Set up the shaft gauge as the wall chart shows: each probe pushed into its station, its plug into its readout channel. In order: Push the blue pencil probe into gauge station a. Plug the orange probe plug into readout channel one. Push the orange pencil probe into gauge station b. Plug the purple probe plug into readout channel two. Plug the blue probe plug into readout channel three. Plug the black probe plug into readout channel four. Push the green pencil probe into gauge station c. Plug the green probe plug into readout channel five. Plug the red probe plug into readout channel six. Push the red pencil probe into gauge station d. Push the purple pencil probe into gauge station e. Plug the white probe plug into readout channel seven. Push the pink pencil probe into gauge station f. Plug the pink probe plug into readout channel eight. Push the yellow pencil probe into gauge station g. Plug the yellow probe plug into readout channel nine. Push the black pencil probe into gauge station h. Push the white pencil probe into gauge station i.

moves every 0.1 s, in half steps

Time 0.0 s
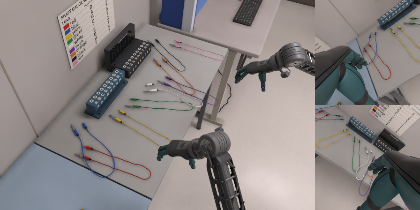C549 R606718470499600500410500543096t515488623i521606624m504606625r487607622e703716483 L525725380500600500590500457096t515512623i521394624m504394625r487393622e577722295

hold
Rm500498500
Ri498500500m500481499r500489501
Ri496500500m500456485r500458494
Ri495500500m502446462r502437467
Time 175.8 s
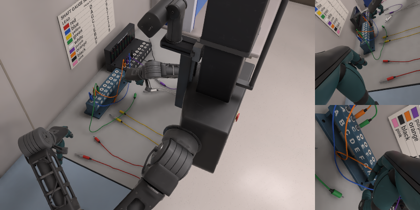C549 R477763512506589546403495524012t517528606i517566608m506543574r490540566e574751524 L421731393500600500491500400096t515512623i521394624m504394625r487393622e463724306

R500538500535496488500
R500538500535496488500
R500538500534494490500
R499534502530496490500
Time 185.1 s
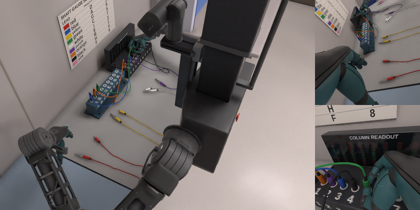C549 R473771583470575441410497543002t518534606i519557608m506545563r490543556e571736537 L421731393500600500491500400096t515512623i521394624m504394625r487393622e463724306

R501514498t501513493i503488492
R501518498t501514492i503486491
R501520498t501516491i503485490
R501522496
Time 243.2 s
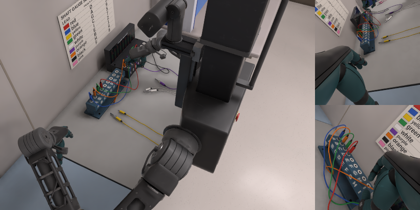C549 R477749530474596508404475484012t517528606i517566608m506544574r490540566e590752519 L421731393500600500491500400096t515512623i521394624m504394625r487393622e463724306

R551516540531480508500
R551518540531480508500e560492472
R552520538530480506500e556494468
R553524534530480506500e555494464
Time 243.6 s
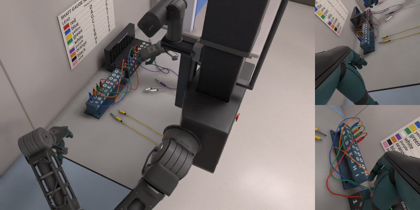C549 R488753539466590526410477463012t517528606i517566608m506544574r490540566e603750513 L421731393500600500491500400096t515512623i521394624m504394625r487393622e463724306

R554532526530480506500e556496456
R554540515532480506500
R550546505532480506500
R547550495530480506500
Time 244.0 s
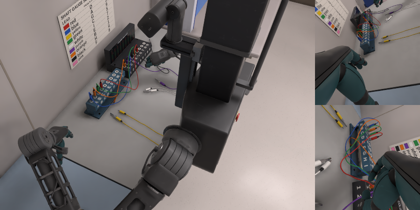C549 R500761543457581540418483446012t517528606i517566608m506544574r490540566e616749502 L421731393500600500491500400096t515512623i521394624m504394625r487393622e463724306

R544552487530480506500
R541554484532480506500
R536550484529482507500
R533544487524484505500
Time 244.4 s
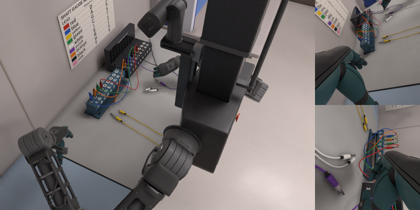C549 R509772541447568551427494432012t517528606i517566608m506544574r490540566e625746488 L421731393500600500491500400096t515512623i521394624m504394625r487393622e463724306

R525534491518488503500
R516524491514492503500
R509514495
hold
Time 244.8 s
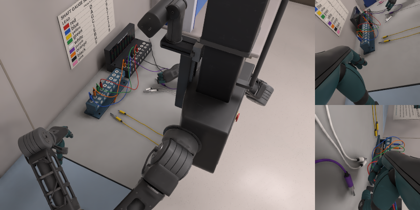C549 R512777539442561554432500427012t517528606i517566608m506544574r490540566e628745482 L421731393500600500491500400096t515512623i521394624m504394625r487393622e463724306

hold
hold
R498516499
R496532500500504500500
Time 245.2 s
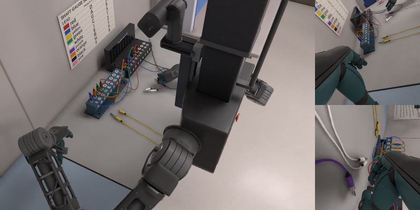C549 R512777539442561554432500427012t517528606i517566608m506544574r490540566e628745482 L421731393500600500491500400096t515512623i521394624m504394625r487393622e463724306

R497538501
R498536499
R500530500
R500522500
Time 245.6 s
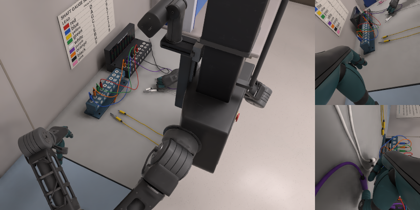C549 R512786540443561555430500428012t517528606i517566608m506544574r490540566e627747480 L421731393500600500491500400096t515512623i521394624m504394625r487393622e463724306

R500512500
hold
R500502500
Rt501505500i501495500
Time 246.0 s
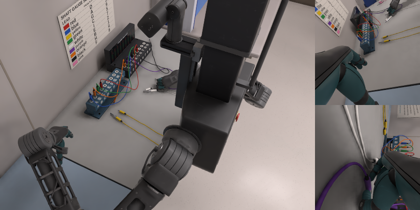C549 R512788540443561555430500428012t517528606i517566608m506544574r490540566e626747480 L421731393500600500491500400096t515512623i521394624m504394625r487393622e463724306

hold
Ri501495500
Ri500495500
Rt500501500i500495500
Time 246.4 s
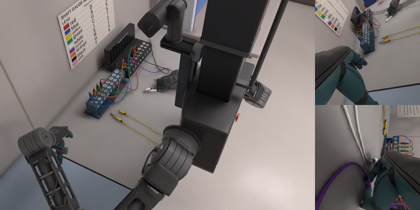C549 R512787540443561555430500428005t517532606i518562608m506544574r490540566e626747480 L421731393500600500491500400096t515512623i521394624m504394625r487393622e463724306

Rt500502500i501494500
Rt500503500i500499499
Rt501501499i501497498
Rt501506496i501492495m500500497r500500498
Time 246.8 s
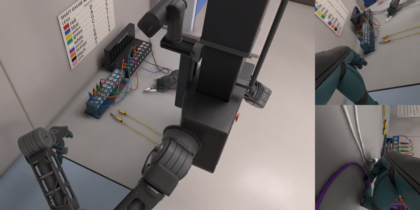C549 R512787540443561555430500428002t517534606i518559608m506544574r490540566e626747480 L421731393500600500491500400096t515512623i521394624m504394625r487393622e463724306

Rt502511494i503487493r500500497
Rt502512494i503487493m500500497
Rt501513494i502486492m500500497r500500497
Rm500500497r500500497
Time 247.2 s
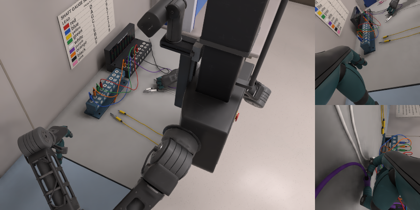C549 R511786540443561555430499428001t518535605i523557608m506544570r490540563e626747480 L420731393500600500491500400096t515512623i521394624m504394625r487393622e463724306

Rm500500497
Rt502513493m500500497r500501497
hold
Rm500500497r500501497
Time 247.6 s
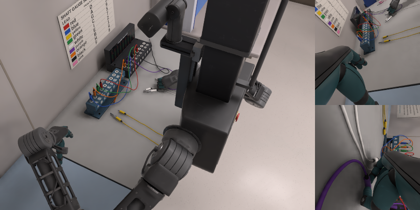C549 R512787540443561555430500428001t517535606i518558608m506544567r490541559e626747480 L421731393500600500491500400096t515512623i521394624m504394625r487393622e463724306

hold
hold
R499490502m500501498r500501499
R497474503
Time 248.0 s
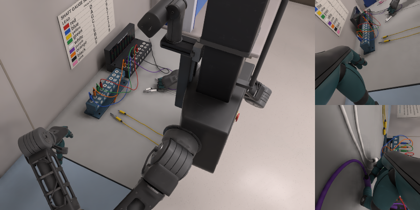C549 R512787540443561555430500428001t517535606i518558608m506544564r490541557e626747481 L421731393500600500491500400096t515512623i521394624m504394625r487393622e463724306

R490454504t501511494i502487493r500501499e498498510
R483442504496502499500t501507496i502491495r500501499e493502517
R474442500486510497500t500505497i498493496e486506529
R468446498476516495500
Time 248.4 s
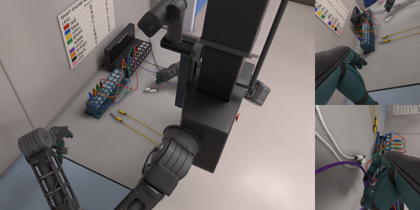C549 R509777540445563554429498429001t517535606i522557608m506545563r490543556e625747485 L421731393500600500491500400096t515512623i521394624m504394625r487393622e463724306

R465446497470518494500t501506498
R463448496468518494500
R461448495468518494500
R461450495470518494500
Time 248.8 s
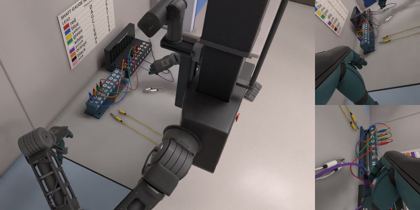C549 R501765539455578544419486443002t517534606i518557608m506545563r490543555e617750495 L421731393500600500491500400096t515512623i521394624m504394625r487393622e463724306

R462452493470518494500
R461454491467518496500
R458456486467518496500
R457460483470518494500
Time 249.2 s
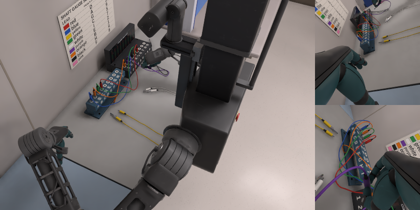C549 R493756537462587531413478457002t517534606i518557608m506545563r490543555e606753506 L421731393500600500491500400096t515512623i521394624m504394625r487393622e463724306

R457464479470518494500
R456468476468520494500
R455470471468518494500
R454474469469518496500e436510520
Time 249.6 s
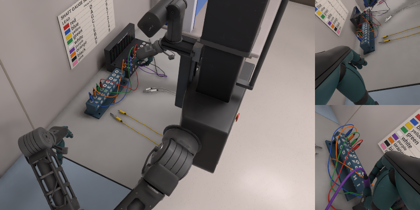C549 R483748530471595512406474477002t517534606i518557608m506545563r490543555e593754514 L421731393500600500491500400096t515512623i521394624m504394625r487393622e463724306

R455478467469518496500e437512512
R455480467468518494500e438508510
R455478467470518494500e437506507
R455478467469518496500
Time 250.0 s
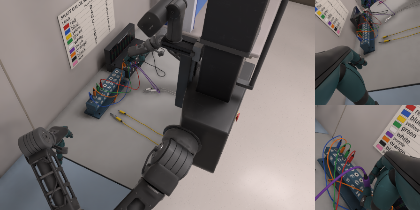C549 R473743522475597493403475497002t517534606i518557608m506545563r490543555e579756517 L421731393500600500491500400096t515512623i521394624m504394625r487393622e463724306

R457480468469518496500
R455480467470518494500
R452482470470518494500
R450484474470518494500
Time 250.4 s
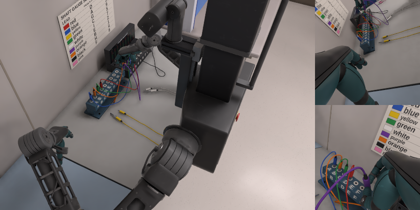C549 R464739515477594476403479513002t517534606i518557608m506545563r490543555e566757516 L421731393500600500491500400096t515512623i521394624m504394625r487393622e463724306

R447488481468518494500t501506497
R444492489467518496500
R442498500469518496500
R442506509472518495500
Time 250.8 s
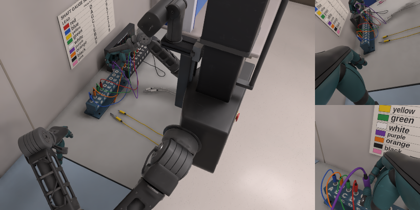C549 R452737511476587457405489531002t518534606i518557608m506545563r490543555e553757513 L421731393500600500491500400096t515512623i521394624m504394625r487393622e463724306

R444518512474516496500
R449534510476514495500t501508496i502492495
R467554497486510497500t501506497i501493496
R485566488496504500500t501508496i502492495
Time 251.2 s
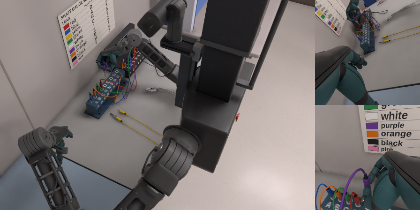C549 R440742513474578443409500542002t518534606i519557608m506545563r490543555e547758509 L420731393500600500491500400096t515512623i521394624m504394625r487393622e463724306

R495560485t501507497i501493496
R497542490t501506497
R498522495
hold
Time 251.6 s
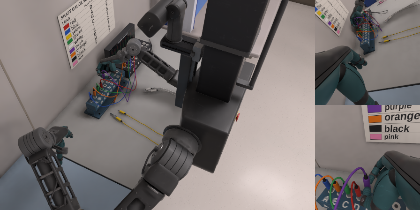C549 R439754510473578443410500543002t518534606i518557608m506545563r490543555e551761505 L421731393500600500491500400096t515512623i521394624m504394625r487393622e463724306

hold
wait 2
R501502503502500501500
R500506504502500505500
R500508506502500505500
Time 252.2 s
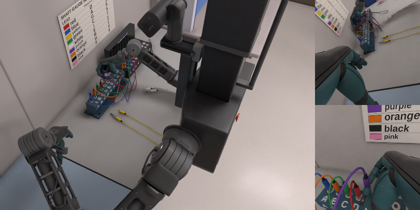C549 R439755510471578444410498543002t518534606i518557608m506545563r490543555e552761505 L421731393500600500491500400096t515512623i521394624m504394625r487393622e463724306

R499508502
R499506502
R500506500
R500504500
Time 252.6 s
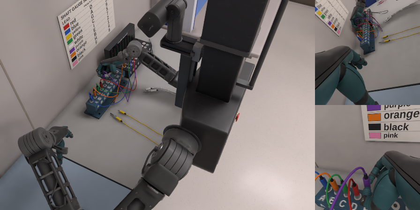C549 R439756511471578444410497543002t518534606i518557608m506545563r490543555e552762504 L421731393500600500491500400096t515512623i521394624m504394625r487393622e463724306

R500504500
R500506500
R500506500
R500506500
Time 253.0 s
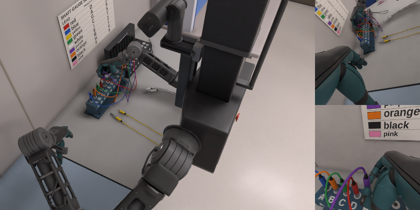C549 R439757511471578444410497543002t518534606i518557608m506545563r490543555e553762504 L421731393500600500491500400096t515512623i521394624m504394625r487393622e463724306

R500508500
R500510500
R500510500
R500510500
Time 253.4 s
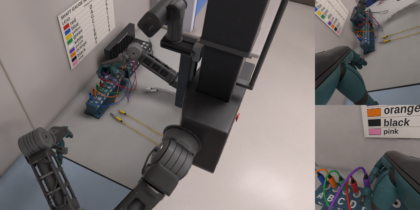C549 R439759511471578444410497543002t518534606i518557608m506545563r490543555e553762504 L421731393500600500491500400096t515512623i521394624m504394625r487393622e463724306

R500512500
R501514498t500507496
R501498498t500509496i502491496
Rt500509495i502491495
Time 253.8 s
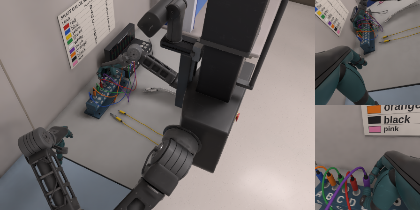C549 R439761511471578444410497543002t518534606i518557608m506545563r490543555e554762503 L421731393500600500491500400096t515512623i521394624m504394625r487393622e463724306

Rt500510495i502490494
hold
hold
hold
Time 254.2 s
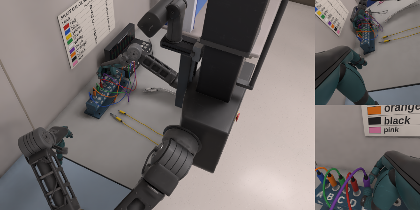C549 R439760511471578444410497543002t517534606i518557609m506545563r490543555e554762503 L421731393500600500491500400096t515512623i521394624m504394625r487393622e463724306

Rt502511494i503488492
R500502500t502514493i503486491
R500506500t502516492i503484490
R502512501t502515492i503485490
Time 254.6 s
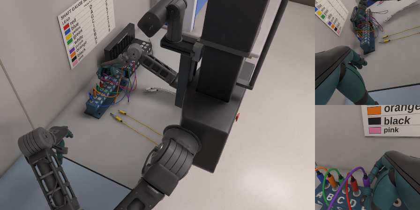C549 R439760511470578445410496543001t518534606i519557609m506545563r490543555e554762503 L421731393500600500491500400096t515512623i521394624m504394625r487393622e463724306

R502516501t501513494i502487492
R500516500t501514492i502485491
R501516498t501516491i502484490
R501518496i501484489
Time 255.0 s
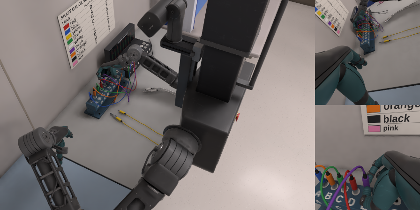C549 R439762511470578445410496543001t518534606i520557609m506545563r490543555e554763503 L421731393500600500491500400096t515512623i521394624m504394625r487393622e463724306

R503522497
R503524497
R503524497
R503524497
